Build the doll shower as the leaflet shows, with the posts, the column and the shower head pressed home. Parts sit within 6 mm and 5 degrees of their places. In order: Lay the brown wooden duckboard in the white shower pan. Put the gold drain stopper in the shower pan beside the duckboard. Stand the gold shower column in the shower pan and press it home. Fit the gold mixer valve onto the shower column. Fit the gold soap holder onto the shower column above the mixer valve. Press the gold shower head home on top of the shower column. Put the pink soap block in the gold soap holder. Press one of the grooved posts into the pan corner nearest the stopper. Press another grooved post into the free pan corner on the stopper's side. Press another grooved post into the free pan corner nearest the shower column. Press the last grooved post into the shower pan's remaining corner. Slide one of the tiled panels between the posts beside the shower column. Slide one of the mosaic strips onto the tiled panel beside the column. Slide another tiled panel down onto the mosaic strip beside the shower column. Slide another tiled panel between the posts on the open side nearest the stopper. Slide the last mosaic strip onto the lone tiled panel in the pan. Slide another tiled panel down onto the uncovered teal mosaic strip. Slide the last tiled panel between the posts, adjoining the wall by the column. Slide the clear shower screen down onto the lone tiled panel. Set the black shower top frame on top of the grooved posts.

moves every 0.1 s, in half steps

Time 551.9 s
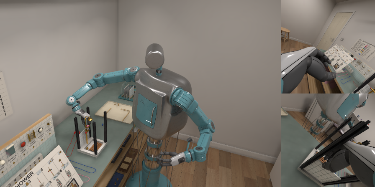C527 R411741570506599491592491463009t515535624i521558625m504559625e429670626 L542713467416526547549500587031t515477625i521430625m504430625e624703531

R500472500
R500464500
R500458500e497476512
R500452500
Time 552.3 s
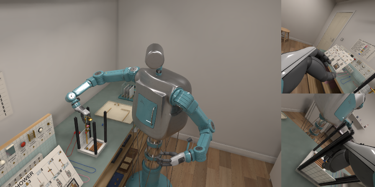C527 R411733570506599491592491463009t515535624i521558625m504559625e428667629 L542713467416526547549500587031t515477625i521430625m504430625e624703531

R500450500
R500450502
R500450502
R500450498
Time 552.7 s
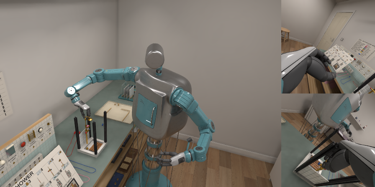C527 R411722570506599491592491463009t515535624i521558625m504559625e428662631 L542713467416526547549500587031t515477625i521430625m504430625e624703531

R500452498
R500450500
R500450500
R500450498e498476504
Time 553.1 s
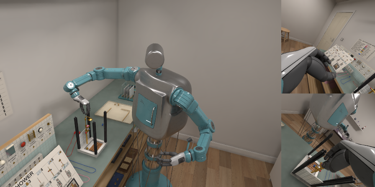C527 R411712570506599491592491463009t515535624i521558625m504559625e428659633 L542713467416526547549500587031t515477625i521430625m504430625e624703531

R500450496
R498450494
R497454490
R497458486
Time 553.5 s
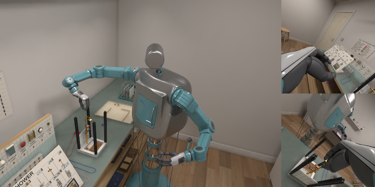C527 R410701568506599491592491463009t515535624i521558625m504559625e427655632 L542713467416526547549500587031t515477625i521430625m504430625e624703531

R497468490
R498478494
R498490496
hold
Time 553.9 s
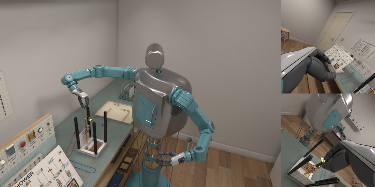C527 R410697567506599491592491463009t515535624i521558625m504559625e427653631 L542713467416526547549500587031t515477625i521430625m504430625e624703531

hold
hold
hold
R498500498500508500500i500501500m500501500
R496502494502516500500t500498500i500502500m500502500
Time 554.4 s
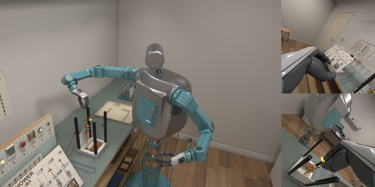C527 R410697567506599491591491459009t515535624i521559625m504559625e427653631 L542713467416526547549500587031t515477625i521430625m504430625e624703531

R495502488502524500500
R495502484502532500500t500498500i500502500m500502500
R493502484502536500500
R493502486502536500500t500498500i500502500m500502500
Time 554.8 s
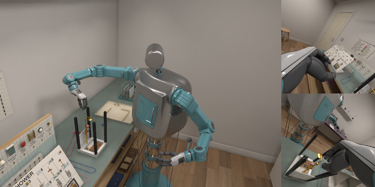C527 R408697564504600492579492439013t515532624i521561625m504561625e427653634 L542713467416526547549500587031t515477625i521430625m504430625e624703531

R493502484502536500500
R493502484502538500500t500498500i500502500m500502500e505492520
R493502484502536500500
R493502484502536498500t500498500i500502500m500502500
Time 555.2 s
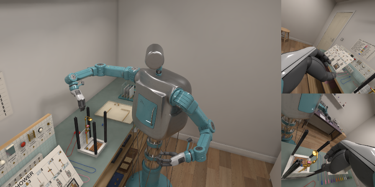C527 R407698560502600493560493420017t515530624i521563625m504563625e429652638 L542713467416526547549500587031t515477625i521430625m504430625e624704531

R493502484502536500500
R495502484502536500500t500498500i500503500m500502500
R493502484502536500500
R493502484502536500500t500498500i500502500m500502500
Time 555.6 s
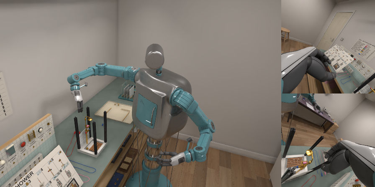C527 R405698557501600495536495407022t515529624i521566625m504565625e430652641 L542713467416526547549500587031t515477625i521430625m504430625e624704531

R493502482502536500500
R493502484502536500500t501497500i500502500m500502500
R493502484502536500500m500502500
R493502482502536500500t500497500i500502500m500502500
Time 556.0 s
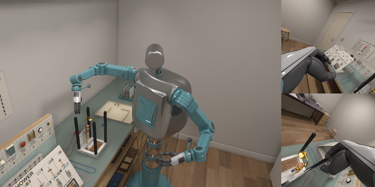C527 R404699553500600496510496401027t515526624i521568625m504568625e430652642 L542713467416526547549500587031t515477625i521430625m504430625e624704531

R493502482502536500500m500502500e500488500
R493502482502536500500t500498500i500502500m500502500
R493502484502536500500
R495504484504536500500t500498500i500502500m500502500
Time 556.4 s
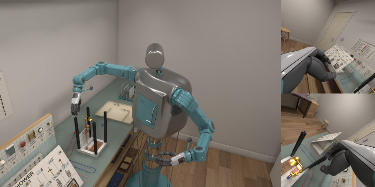C527 R402699550500600498483498401030t515524624i521570625m504570625e430650642 L542713467416526547549500587031t515477625i521430625m504430625e624703531

R493504482504534500500
R493504482502528500500
R493506482500518500500
R493508484500508500500
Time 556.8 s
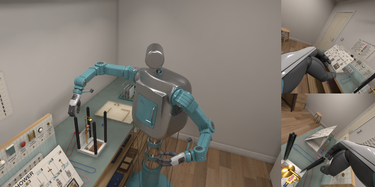C527 R401700546500600500467500406033t515523624i521571625m504571625e429650639 L542713467416526547549500587031t515477625i521430625m504430625e624703531

R495512488
R500516492
R500518496
R500516500
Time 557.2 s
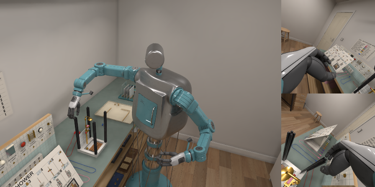C527 R400704545500600500466500406033t515523624i521571625m504571625e428651637 L542713467416526547549500587031t515477625i521430625m504430625e624703531

R500514502
R500510502
R500504504
R502502506
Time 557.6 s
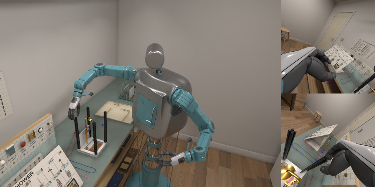C527 R400705545500600500466500406033t515523624i521571625m504571625e428651637 L542713467416526547549500587031t515477625i521430625m504430625e624703531

R502500506
R502500504
R502500504
hold
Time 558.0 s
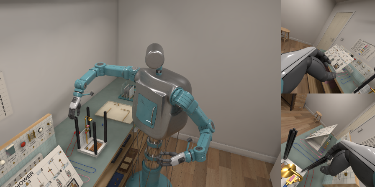C527 R401705546500600500466500406033t515523624i521571625m504571625e429651638 L542713467416526547549500587031t515477625i521430625m504430625e624703531

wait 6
R498498498
R498494496
R500488496
R500482498
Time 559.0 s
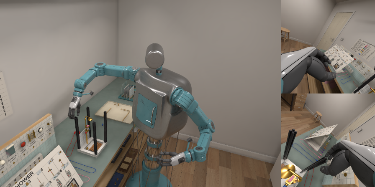C527 R401704546500600500466500406033t515523624i521571625m504571625e429651638 L542713467416526547549500587031t515477625i521430625m504430625e624703531

R500476500t500502500i500499500m500498500
R502474504t500504499
R502474508t500502500m500498500
R505476510t500503500i500496500m500496500
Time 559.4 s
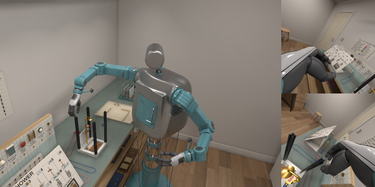C527 R401699546500600500466500406029t515525624i521570625m504569625e429650639 L542713467416526547549500587031t515477625i521430625m504430625e624703531

R505478512t500503501m500496500
R503482512i500496500
R500488508t500501500i500500501
Rt501507498i500496499m500497499
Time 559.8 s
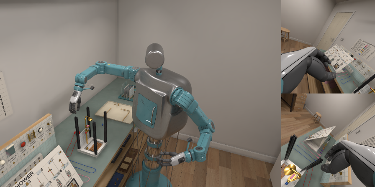C527 R402695549500600500466500406023t515528625i521566625m504565625e430648641 L542713467416526547549500587031t515477625i521430625m504430625e624703531

Rt500502500i500499500m500499500
R500500500t499500500
Rt499498501
B500500499
Rt500499500 B499499494
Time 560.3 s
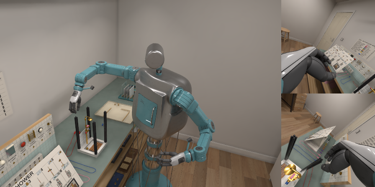C527 R402695549500600500466500406020t515529624i521565625m504564625e430648641 L542713467416526547549500587031t515477625i521430625m504430625e624703531

B498497485
B497496474
B495494464
B494493455
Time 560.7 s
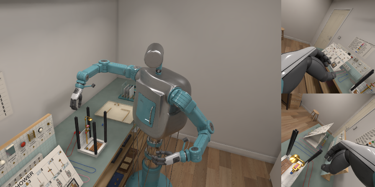C527 R401695559500600500461500408021t515529624i521565625m504564625e435648651 L535713469419526552554500584031t515477625i521430625m504430625e621703527

B493492446
B492491439
B491489433
B491489429
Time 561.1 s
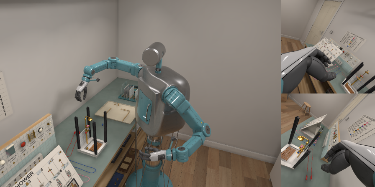C527 R402695594500600500443500418021t515529624i521565625m504564625e453648676 L515713479431526568570500572031t515477625i521430625m504430625e612703519

B490489425
B490488424
B490488424
B490489426
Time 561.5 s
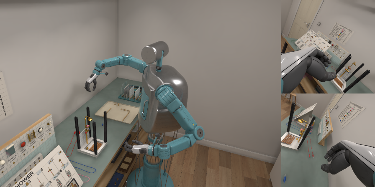C527 R410695629500600500427500431021t515529624i521565625m504564625e481648701 L498713493446526580583500556031t515477625i521430625m504430625e598703512

B490489428
B491489433
B492491439
R500500500 B493492446
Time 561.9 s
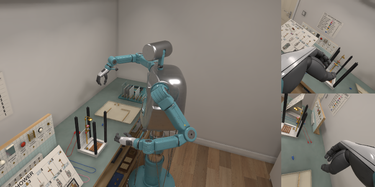C527 R429695667500600500413500451021t515529624i521565625m504564625e510648718 L481713514467526591594500534031t515477625i521430625m504430625e585703508

B494493455
B496494464
B497496474
B498498484
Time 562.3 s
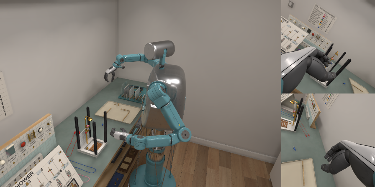C527 R441695683500600500408500461021t515529624i521565625m504564625e528648724 L475713525478526594597500523031t515477625i521430625m504430625e578703507

hold
hold
hold
hold
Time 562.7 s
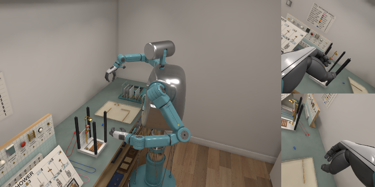C527 R442695684500600500407500462021t515529624i521565625m504564625e529648725 L475713525479526594598500522031t515477625i521430625m504430625e577703507

hold
hold
R502500501
R508506506500502500500
R520512513500506500500
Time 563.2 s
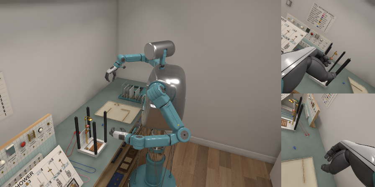C527 R443695685500600500407500463021t515529624i521565625m504564625e530649725 L475713525479526594598500522031t515477625i521430625m504430625e577703507

R534522525499510502500t500501500i500499500
R549532534500514503500
R564540545500518503500t501504499i500498499m500498499
R571546552500522503500t500501500i500499500m500499500
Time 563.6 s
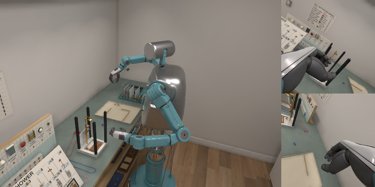C527 R453702692498600500404498472019t515530624i521564625m504564625e543650728 L475713526479526594598500522031t515477625i521430625m504430625e577703507

R577548554499522502500t500503500i500499500
R579548555499522502500t500500501i500500501
R579548555500522503500t500502500m500499500
R577548554500522503500t501506498i500496499m500497499
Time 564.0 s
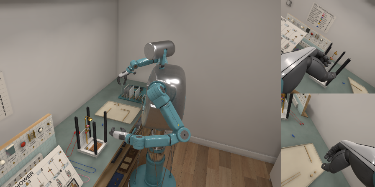C527 R469712703496600500401496489017t515532625i521563626m504563625e562648728 L475713526479526594598500522031t515477625i521430625m504430625e577703507

R576548553500524500500t500499500i500499500m500499500
R575548554500524500500t500499500i500499500
R575548554500522503500e562490483
R575548554500522503500
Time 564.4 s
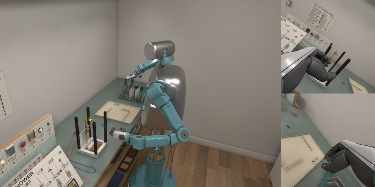C527 R483721713495600501400495504014t515532624i521562625m504562625e577645725 L475713526479526594598500522031t515477625i521430625m504430625e577703507

R576548553500522503500m500499500
R577550554500522503500t500499500m499500500
R575550554500522503500t500503499i500497499m500499499
R567546551499520502500t500501500i500499500m500499500e546520478
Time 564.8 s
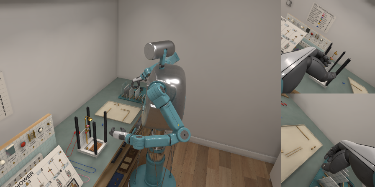C527 R499731725493600502402493520015t515532624i521562625m504562625e588645721 L475713526479526594598500522031t515477625i521430625m504430625e577703507

R542528534500512500500t500504499i500497499e536528480
R516510512t501508498i500495498m500497499e524528486
Rt501513496i500492497m500496498e520530488
Rt500497501i500502501m500501500e520534485 Le499498502
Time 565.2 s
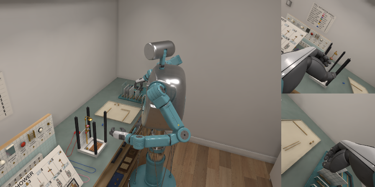C527 R507736731492600502404492527002t516540622i521556623m504559624e594651717 L475713525479526594598500522031t515477625i521430625m504430625e577703507

R500500500500502500500m500502501e522540482
Rt499491503e522544479
R500500500500500500500e521548476
Re520554472
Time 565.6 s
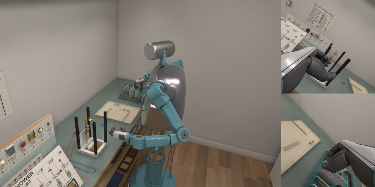C527 R507736731492600502404492528012t515533624i521560625m504561625e599660713 L475713526479526594598500522031t515477625i521430625m504430625e577703507

Re518562468
Re513566464
R506508505500502500500e512552469
R525528523499506502500
